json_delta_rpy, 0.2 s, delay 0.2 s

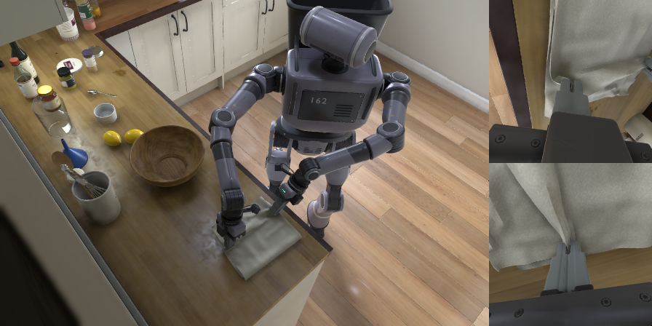R 637 -334 30, 20 -4 -98, 73 67 12, 4. L 499 -184 40, 26 -47 -84, 55 -64 53, 3. Camera 1218 -273 1193, -62 -2 -78, -7 100 2

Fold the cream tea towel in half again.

{"right": {"position": {"x": 0.1, "y": -0.3, "z": -0.7}, "grip": 0.00}, "left": {"position": {"x": 0.2, "y": 0.2, "z": -1.0}, "grip": 0.05}}
